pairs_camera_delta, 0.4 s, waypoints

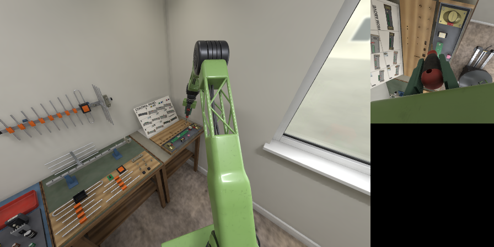R 22 -86 1119, -14 74 65, 96 28 -11, 32. Base. Camera 760, 0 -83 -56

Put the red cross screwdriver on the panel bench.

position x=-54 y=+44 z=-66 rotation rx=+0.1 ry=+14.5 rz=+22.5 grip=-31 | base forward=+0 left=+0 turn_left=+0.0
